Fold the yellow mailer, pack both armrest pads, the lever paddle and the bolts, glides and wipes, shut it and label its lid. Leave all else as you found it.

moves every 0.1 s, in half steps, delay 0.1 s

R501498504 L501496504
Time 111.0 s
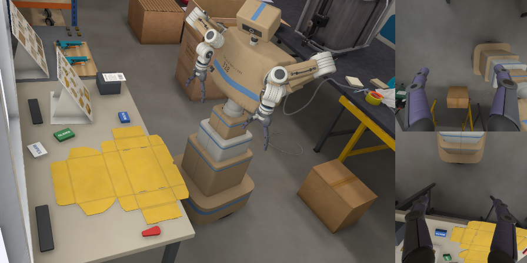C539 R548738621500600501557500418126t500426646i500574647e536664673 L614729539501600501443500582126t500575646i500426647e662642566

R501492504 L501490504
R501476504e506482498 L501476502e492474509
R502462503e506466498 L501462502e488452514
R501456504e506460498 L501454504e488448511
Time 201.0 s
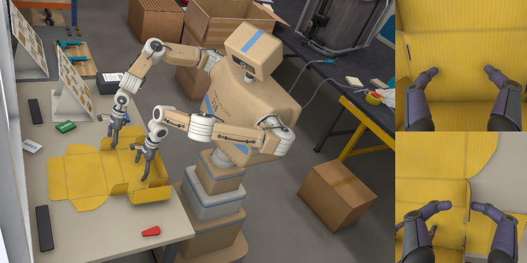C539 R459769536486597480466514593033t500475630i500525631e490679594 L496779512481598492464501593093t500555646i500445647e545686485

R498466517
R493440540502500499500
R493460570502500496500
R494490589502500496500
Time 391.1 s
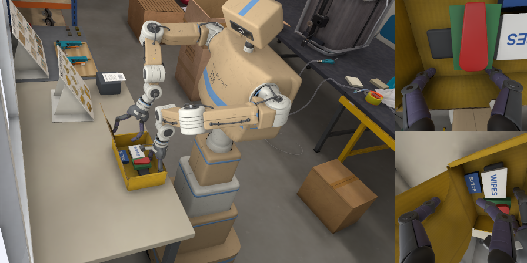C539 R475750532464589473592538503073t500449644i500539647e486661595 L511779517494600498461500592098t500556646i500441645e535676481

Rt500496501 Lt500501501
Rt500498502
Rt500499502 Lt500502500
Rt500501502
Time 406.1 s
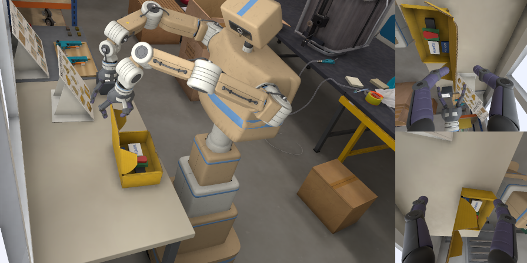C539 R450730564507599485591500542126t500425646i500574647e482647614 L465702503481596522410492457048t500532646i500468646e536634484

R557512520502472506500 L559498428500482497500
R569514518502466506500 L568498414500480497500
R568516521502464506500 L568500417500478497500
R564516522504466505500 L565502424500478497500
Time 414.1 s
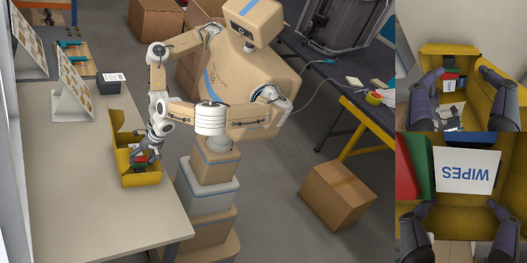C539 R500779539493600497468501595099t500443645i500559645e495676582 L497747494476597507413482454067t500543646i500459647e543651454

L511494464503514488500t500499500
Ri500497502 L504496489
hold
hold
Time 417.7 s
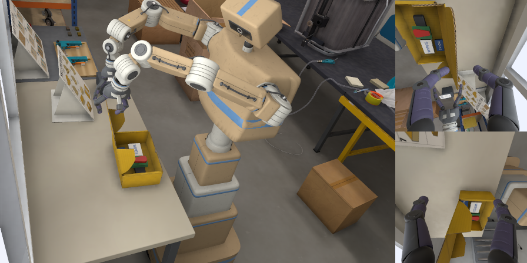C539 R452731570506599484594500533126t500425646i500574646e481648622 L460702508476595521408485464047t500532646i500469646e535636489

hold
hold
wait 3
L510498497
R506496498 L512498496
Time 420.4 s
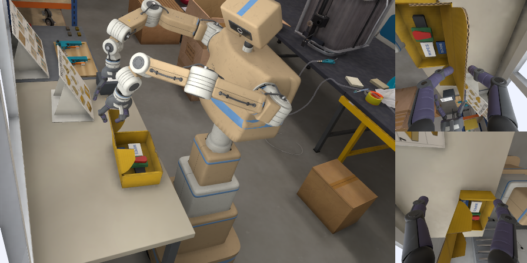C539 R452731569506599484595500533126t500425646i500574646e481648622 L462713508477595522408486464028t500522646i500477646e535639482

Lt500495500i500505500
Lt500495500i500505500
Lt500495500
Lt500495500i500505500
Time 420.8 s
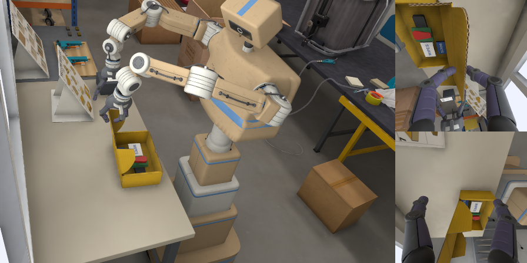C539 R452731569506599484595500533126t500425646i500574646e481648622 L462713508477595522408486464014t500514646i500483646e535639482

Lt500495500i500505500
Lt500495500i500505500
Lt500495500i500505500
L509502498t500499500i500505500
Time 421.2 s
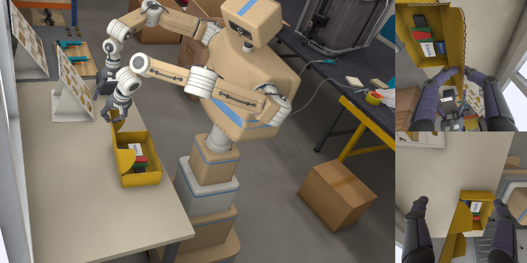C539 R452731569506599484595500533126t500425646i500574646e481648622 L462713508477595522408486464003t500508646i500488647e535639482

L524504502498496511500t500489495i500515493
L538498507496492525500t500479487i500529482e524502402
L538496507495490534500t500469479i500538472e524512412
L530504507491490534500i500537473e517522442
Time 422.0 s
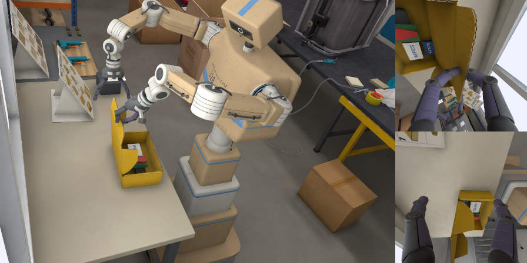C539 R453731569506599484595500533126t500425646i500574646e481648622 L470714510443581510424452457000t500507646i500494644e541642461

L509546506488488531500
L498552504487488530500
L490554500487488530500
R505496496 L487550500488490531500
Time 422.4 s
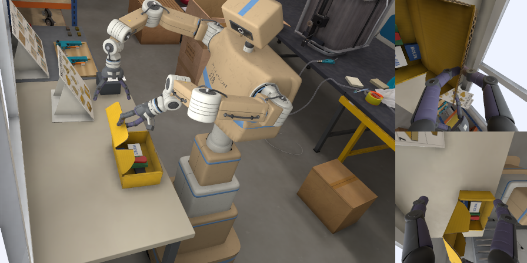C539 R453731569506599484595500533126t500425646i500574646e481648621 L471719511426567500440434456000t500506645i500493644e537649465

R514498469497500500500 L493534500493494520500t500472482i500538472
R524500435494500499500
R529500418493500500500
R529498416492500499500
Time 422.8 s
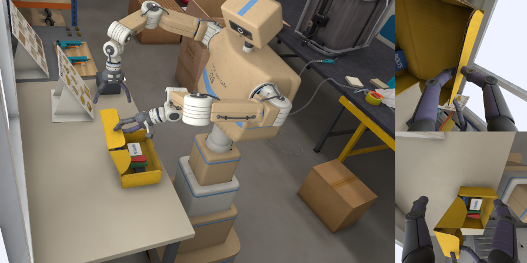C539 R455731562506598482595500533126t500425646i500574646e481649617 L468725510415552491456421457000t500505645i500492646e535657470

R529498416492500499500
R529502416492500499500
R529502416492500499500 Lt500473483i500539470
R531502414490500497500
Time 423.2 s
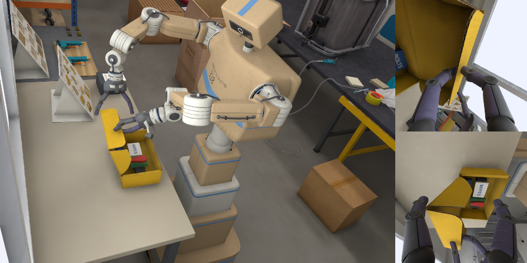C539 R460732543507597477595501533126t500425646i500574646e483651605 L469725510415552491456421457000t500505645i500492646e535657470

R532498419
R534494422494500499500 Lt500478488i500533478
R528496451 L512512509501502492500t500491496i500514493
R520498487 L521518514504504485500t500501500i500499500
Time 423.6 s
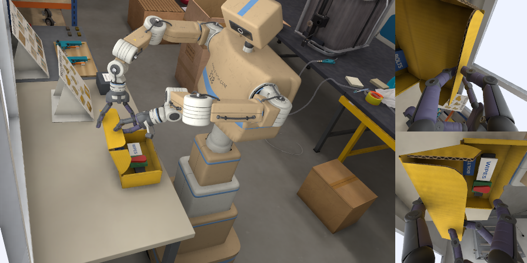C539 R467732524509596472595501533126t500425646i500574646e488653590 L469725510415552491456421457000t500505645i500492646e535657470

R518496507t500501500 L524520519506504481500t500503500i500497500
R516496511 L523522520507506480500t500499499i500501499
R510496507 L518522517507506480500t500498499i500500499
L518524514506506478500t500500498i500497499
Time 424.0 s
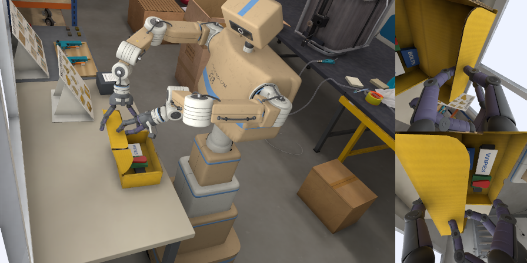C539 R470732522509595471595501532126t500425646i500574646e488653590 L472728512420559495449426456008t500512646i500488647e535656469

L517528512506508478500t500511498i500484498
R502498503 L516528511507508480500t500517497i500476497e505498486
L509516506505504486500t500519497i500481499
L506506501500502493500t500514498i500490500
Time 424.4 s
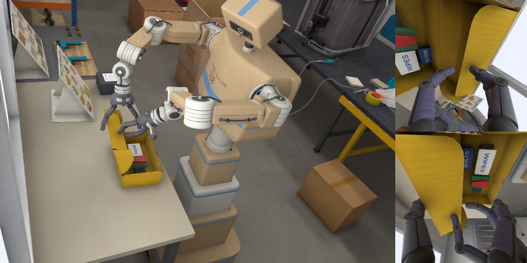C539 R471732523509595471595501533126t500426646i500574646e488654591 L476733514428569501438435456029t500525646i500479646e536656467

Lt500509499i500499501
Rt500501501
Lt500501501
Lt500499502
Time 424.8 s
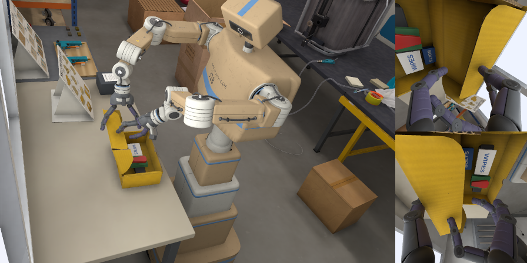C539 R470732523509595471595501533126t500424645i500574646e488653591 L477734515430572503435438456060t500542644i500465646e536655467

Rt500503501 Lt500497502
Lt500496502
Rt500504502 Lt500495501
Lt500494501
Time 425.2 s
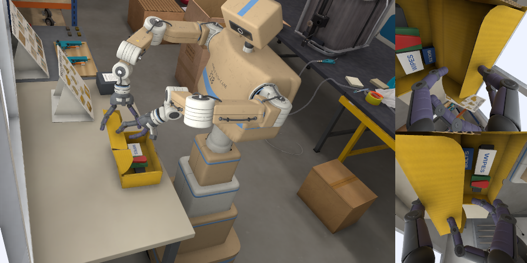C539 R470731523509595471595501533126t500424645i500574646e488653591 L477734515430571502435438456059t500541645i500466647e536655467

Lt500494501
L500504500t500494501
Rt500503501 Lt500494500
Lt500494500
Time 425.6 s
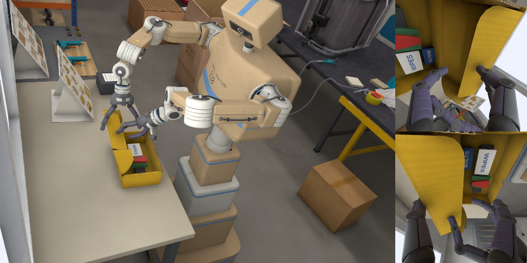C539 R471731523509595471595501532126t500425646i500574646e488653591 L477734515430571502435438456055t500538647i500466647e536655467

Rt500503501
Lt500494499
hold
R511498504498500501500t500501500 L508502504502502493500t500494499
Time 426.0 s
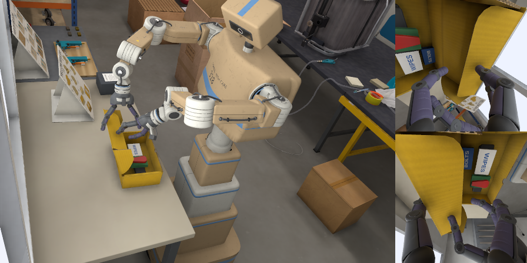C539 R471731523509595471595501532126t500426647i500574646e488653591 L477734515430571502435438456054t500536647i500466647e536655467

R526496508498502504500 L526496508504504485500
R540492513498502507500 L541490512504506479500
R544488515498502507500 L545488514508508477500t500495499
R546490515498500507500 L548492514508508477500
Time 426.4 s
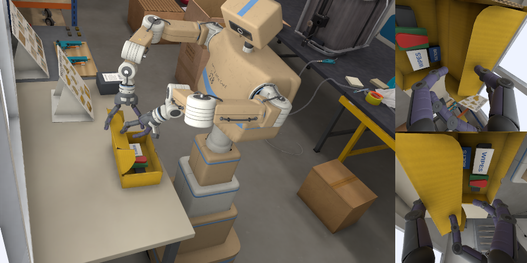C539 R475731524505595470595505531126t500427646i500574646e485654596 L481733516436576506430444456051t500534646i500466647e537653465

R549494516t500499500 L552504513506506478500t500498500
R553498518 L556512515506506481500
R553500520 L559516518506506481500t500500501
R553502520t500503501i500497501e499498508 L557520520506506481500t500501500
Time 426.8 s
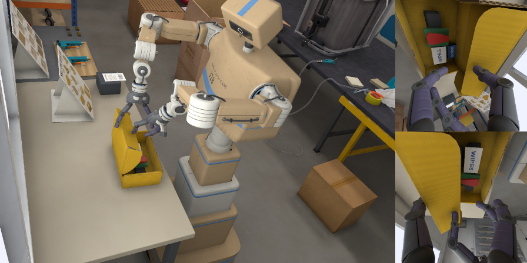C539 R484730527502595469595508531126t500426646i500574646e483654601 L491732519446583512422456457049t500531646i500466647e538651462

R549508518502500496500t500511503i500485504e499502506 L550528517504504485500t500502500
R546514518502498496500t500508502i500490503 L548534517502504489500t500502500
R543516518502498496500t500507502i500492502 L546536515502504489500t500502500
R538516514t500506501i500495501 L542536513503504490500t500503500e497522500
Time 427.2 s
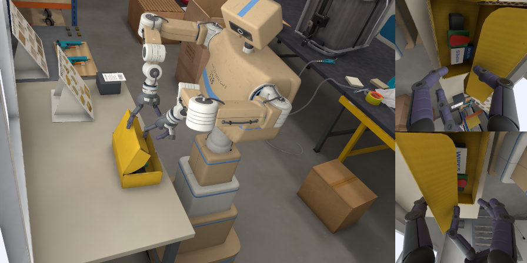C539 R496732531503595469595507531118t500430647i500565649e483655604 L504739523457589517415467458050t500532646i500466647e538655463

R535526514t500507502i500494501 L538544511502502493500
R533534510500500500500t500506501 L533548508501502494500t500503501
R533536510500500503500t500503500i500499499 L529548508501502494500t500503501
R529534508498502504500t500502500i500500499 L524544509502502496500
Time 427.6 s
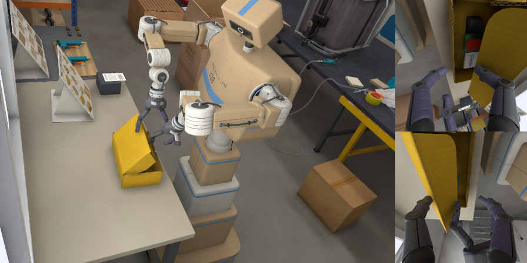C539 R503738534504595470595506532108t500434648i500559650e483659603 L512748526462590519413472460051t500533646i500466647e537662464

R520536507498502504500t500503500i500500499 L519540506502500496500
R514536505t500504500i500498499 L514536505502500496500t500503500
R511534504500500503500t500505500 L511536504502502496500
R509530506498502504500t500505500i500497500 L510530503
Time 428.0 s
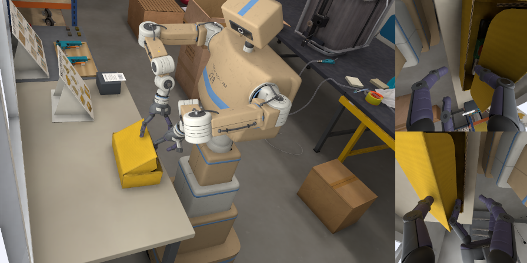C539 R507745535501595469595509531105t500436648i500558649e483665603 L516757527465591520412475460052t500534646i500466647e538670464

R505516504t500505500i500497500 L507514502
Rt500505500i500497500
R502500503t500505500i500497499
Rt500506500i500497499
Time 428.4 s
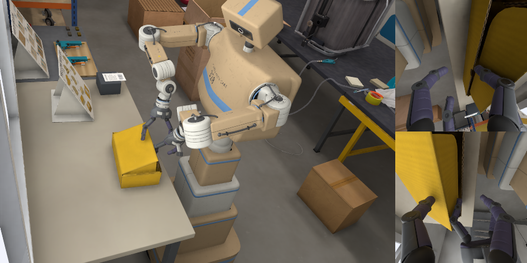C539 R508750535499595467595512530098t500439647i500554649e484669602 L518762527466592521411476460053t500535646i500466647e539674464

R502498503502500499500t500507500i500497499
Rt500508500i500496499
Rt500509500i500494499
Rt500511500i500493499
Rt500513500i500491499
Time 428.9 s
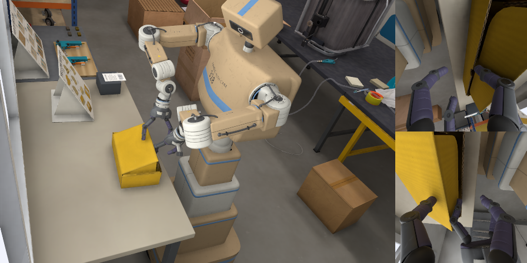C539 R508750535499595468595511530088t500443646i500549648e484668602 L518762527466592521411476460053t500535646i500466647e539673464

Rt500514500i500489499
Rt500515500i500488499
Rt500503500i500507500
Lt500503501
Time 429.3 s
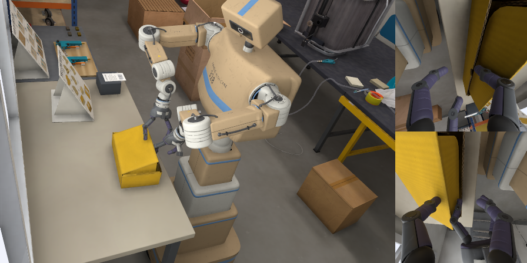C539 R508750535499595468595512530067t500453646i500537646e484668602 L518762528466592521411476460052t500535646i500466647e539673464

Rt500498500
Rt500501500i500502500
R503506500t500503500i500494500 L504494502
R503514500t500510500i500483499 L512492506
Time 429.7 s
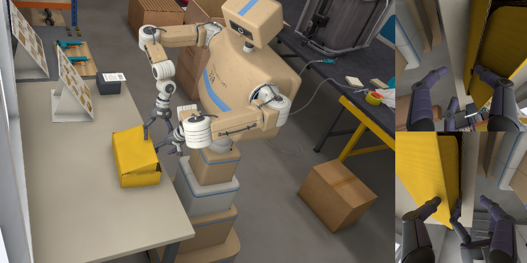C539 R508750536499595468595511530078t500452646i500546647e484668602 L518762528466592521411476460052t500534646i500466647e539673464

R503524500t500519498i500472495 L521488492499502496500t500503500
R503530500t500530494i500460488 L528484467499502488500t500502500
R503532500t500529493i500466488 L533480450496504485500t500499499
R500530500t500496502i500515504 L532480449495504484500t500498499e514464459
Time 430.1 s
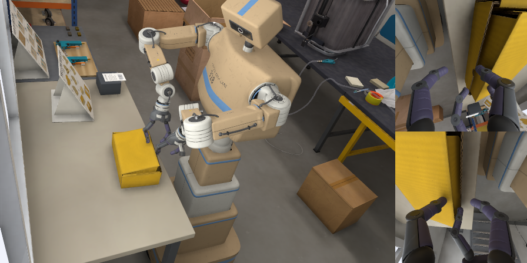C539 R508755536499595468595511530034t500469644i500520643e484672602 L521760524470593521410480461055t500537647i500466647e540671461

R498524501t500483505 L524486465496502488500
R498520501t500477505 L512492486498502494500t500499500
R498512501t500485502
L501498502
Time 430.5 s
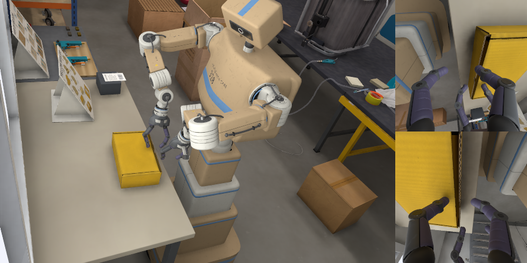C539 R508761535499595468595511530048t500465646i500530646e485676603 L526757516478596519408486464053t500535646i500466647e542666455

hold
Rt500499500
Rt500501500
Rt500502500
R501500502t500503500
Rt500504500
Rt500505500 L501498502
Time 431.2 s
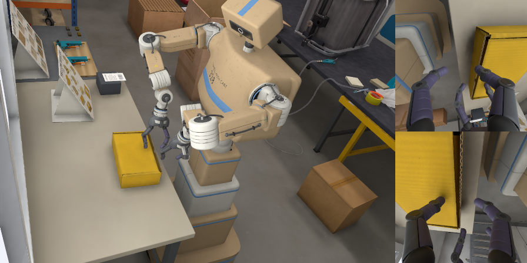C539 R507762535499595468595511530058t500460647i500534646e485677603 L526757516478596519408486464053t500535646i500466647e542666455

L497498502
Rt500506499
Rt500507499 L500496503
Rt500507499
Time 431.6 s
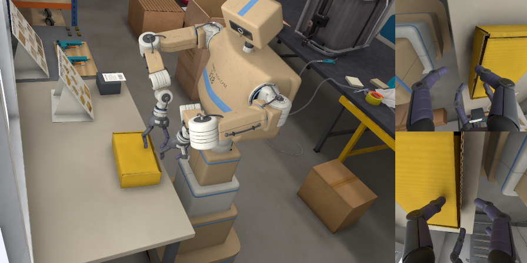C539 R507762535498595468595512530055t500462646i500534646e485677603 L525758517478596519408487464053t500535646i500466647e542666455

Rt500506499
hold
R498474501t500505500 L502484479497500500500
R491434502500504500500 L501464444493498498500
R476426521500504503500t500499500 L501450424490498497500
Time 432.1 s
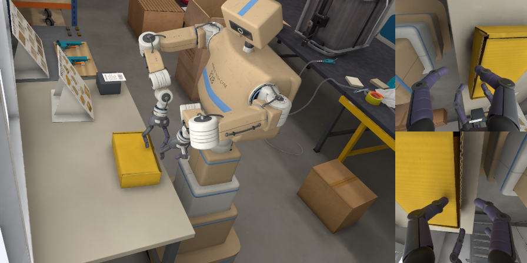C539 R507760535499595468595511530050t500468645i500534646e485676603 L525756515479596518408486464053t500535646i500466647e543665454

R458448547502502509500t500497500 L503448420489498498500
R442466566501500514500t500496500 L501448424489498498500
R435476576501500514500 L499448428488498497500t500501500i500499500
R432482579501500514500e492476583 L500446427488498497500t500503500i500496500e540444467
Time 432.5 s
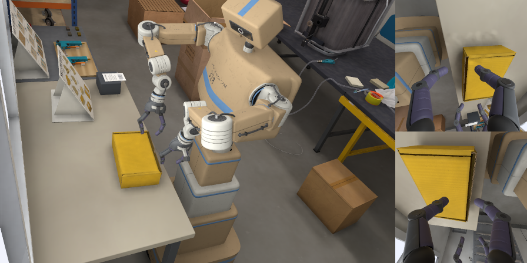C539 R498748544492594468594518528051t500466646i500534646e481667613 L525746497479597511408485464053t500535646i500466647e550654444

R435486576500500517500 L502446426489498496500
R440486577500500517500 L502446423489500496500i500497500
R443484580501502514500 L502450423489500498500
R450488587502502516500 L501450424489498498500
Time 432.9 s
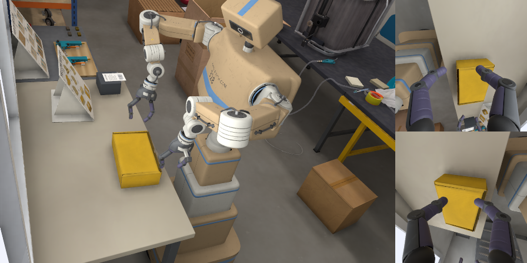C539 R483745561481593468592529528052t500465646i500534646e481663632 L525734480482598503408484464059t500538646i500463647e561643436

R461494592500500517500 L502448423488498497500
R474502595499500516500 L502462446490498497500
R483506600502502516500t500501500i500499500 L502482476
R488508604500502517500t500503500i500495500
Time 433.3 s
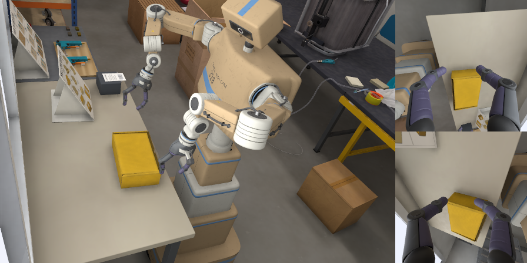C539 R474744581470590468588539528052t500465646i500534646e488663655 L525725465483598496408483464059t500538646i500462647e570637431

R492510603499500516500t500511498i500483496
R492510599499500516500t500505500i500492499
R490508603500500517500t500500501i500501501
R488506607500500517500t500497501i500507502
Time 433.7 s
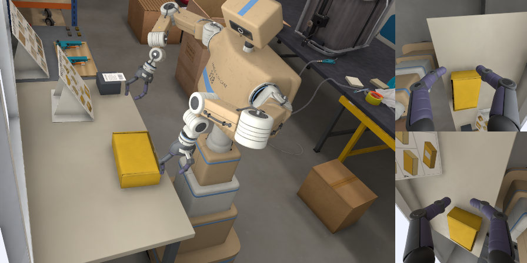C539 R471746601461586469583548527037t500471645i500525645e505665677 L525724464483598495408483464059t500538646i500462647e570637431

R490504607499500516500
R490506607500500517500
R490508607500500517500t500501500i500499500e578482531 Le498498501
R488508604500500517500t500503500i500496500e565484524
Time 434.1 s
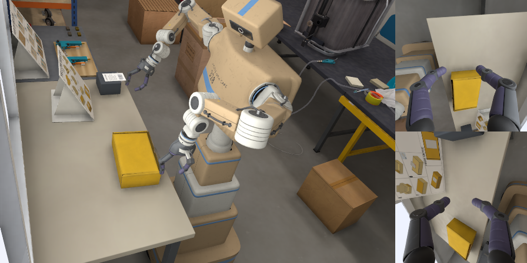C539 R468748628449581470576558527043t500470646i500530646e527661691 L525724464483598495408482464059t500538646i500462647e570637431

R489508598500500517500t500508498i500488497e549490516
R491510602500500517500t500505499i500493498
R492508599500500517500t500512497i500482495
R492508593499502516500t500497501i500505502
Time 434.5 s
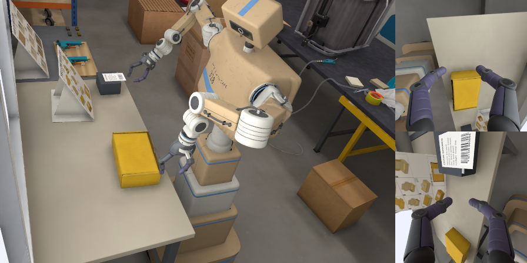C539 R465751651440574470569567528029t500476645i500522645e540658694 L525724464483598495408482464059t500538646i500462647e570637432

R495508586498502514500
R497504562501500512500t500493502
R499502536
R499500516500502503500
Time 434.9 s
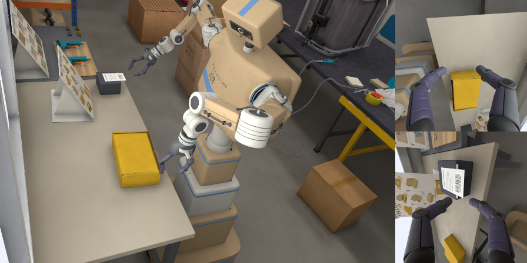C539 R464753669432567470561574527034t500474646i500525646e541658695 L525724464483598495408482464059t500538646i500462647e570637432

R502496506
hold
hold
R502498499
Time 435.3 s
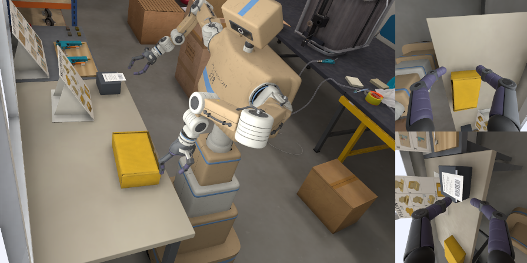C539 R463753672431566470561575527036t500473646i500526647e541658695 L525724464483598495408482464059t500538646i500462647e570637432

hold
R502496499
L503498498
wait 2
R500498497
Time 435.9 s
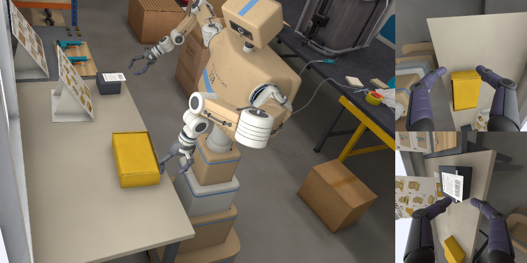C539 R463753672431566470561575527036t500473646i500526647e541658695 L525724464483598495408482464059t500538646i500462647e570637432

R488510494e468508494 L502498499
R473520488501498502500e446514488
R465526484e444520485
R464528482e447524482
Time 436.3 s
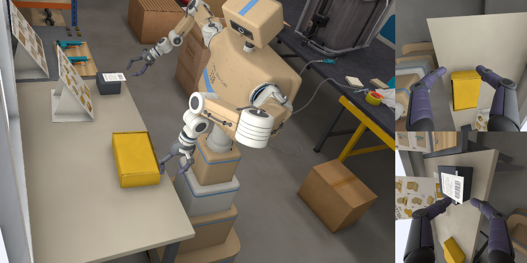C539 R460756671431566470560575527036t500473646i500526647e535660693 L525724464483598495408482464059t500538646i500462647e570637432

R465526484
R468522487500500500500
R482512493
R498502497
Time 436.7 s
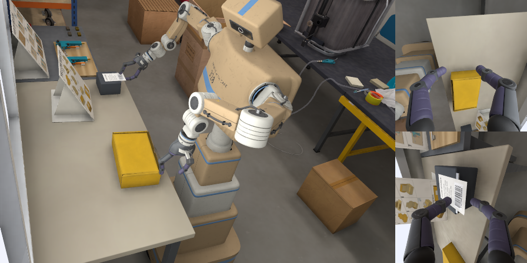C539 R452762667432566469560575528036t500473646i500526647e524665689 L525724464483598495408482464059t500538646i500462647e570637431

hold
R502496499t500505500i500494500
Rt500501500i500498500
R502496499t500504499i500493498
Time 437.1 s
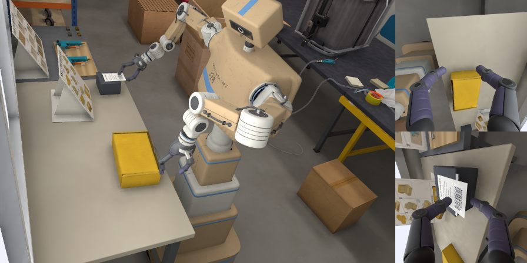C539 R451763667432566470560575528036t500473646i500526647e523666689 L525724464483598495408482464059t500538646i500462647e570637431

Rt500505500i500495500
Rt500504500
Rt500503501i500497501
Rt500504500i500497500
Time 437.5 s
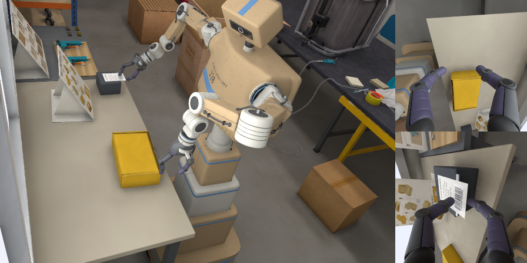C539 R451763667432566470560575528024t500479646i500520646e523666689 L525724464483598495408482464059t500538646i500462647e570637431

Rt500503500i500496499
Rt500503500i500498500
Rt500503499i500495499
Rt500504500i500497500
Rt500504500i500496500
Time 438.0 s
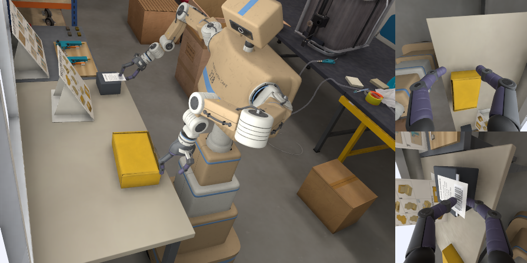C539 R451763667432566470560575528013t500484645i500514646e523666689 L525724464483598495408482464059t500538646i500462647e570637431

Rt500503501i500497501
Rt500504500i500496500
Rt500505500i500496500
Rt500505500i500495500
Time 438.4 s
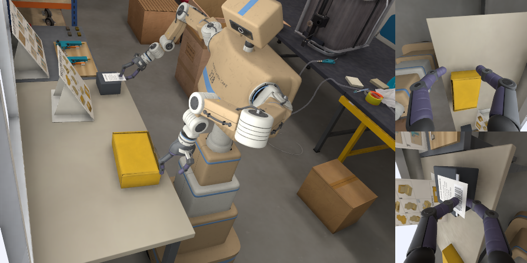C539 R451763667432566470560575528005t500489646i500511646e523666689 L525724464483598495408482464059t500538646i500462647e570637431

Rt500499500i500495500
Rt500499500i500494500
Rt500504499i500496498
Rt500508497i500492496
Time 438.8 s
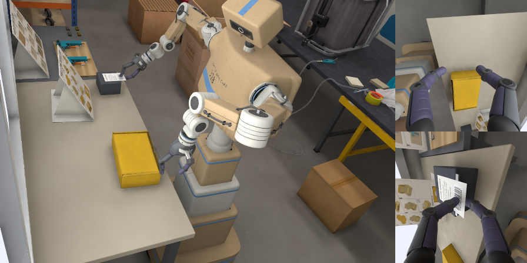C539 R451763667432566470560575528003t500489647i500508647e523666689 L525724464483598495408482464059t500538646i500462647e570637431

Rt500510496i500490494
Rt500507497i500491496
Rt500506498
Ri500492497
